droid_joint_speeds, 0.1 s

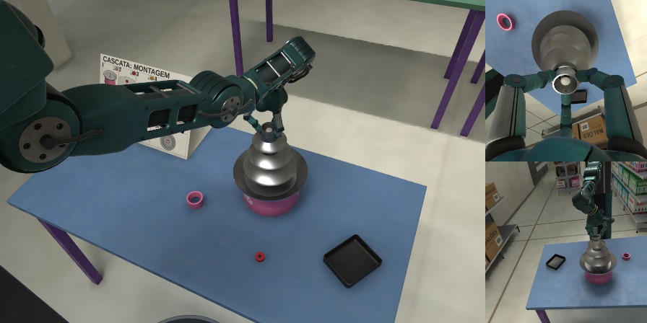R joints 18 55 34 32 -112 57, 589 -110 1030, 1 -1 -100, 36 -93 1, 36, tips 0 -27 151, 22 13 150, -23 13 151. Torso joints 835. Camera -120 -413 1781, 57 32 -75, 42 -91 -7

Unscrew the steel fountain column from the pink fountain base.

[-0.01, 0.04, -0.09, -0.03, 0.00, -0.08, 0.78, 0.000, -0.056, 0.020, 0.071, 0.036, 0.031, -0.071, 0.041, 0.031, 0.000]
